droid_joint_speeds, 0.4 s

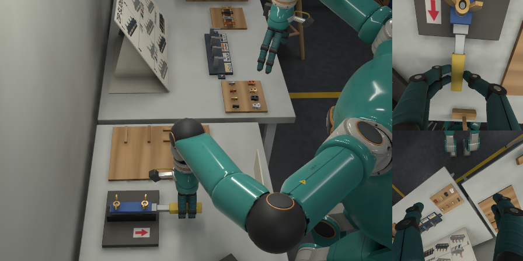R joints 126 50 -50 113 116 -111 10, 368 -54 242, 0 0 -100, 0 100 0, 126, tips 0 -75 146, 12 74 147, -12 74 147. L joints 138 109 -115 124 -81 77 -20, 398 378 52, 0 0 -100, 52 -86 0, 18, tips 0 17 145, 12 -18 147, -12 -18 147. Torso joints 363. Camera 79 996 971, 32 -65 -69, -88 -47 3

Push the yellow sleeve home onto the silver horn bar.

[0.00, 0.00, 0.00, 0.01, 0.00, 0.00, 0.01, 0.00, 0.000, 0.000, 0.000, 0.000, 0.000, 0.000, 0.000, 0.000, 0.000, 0.00, 0.00, 0.00, 0.01, 0.00, 0.00, 0.01, 0.75, 0.000, 0.029, 0.004, 0.000, -0.025, 0.002, 0.000, -0.025, 0.002, 0.000]
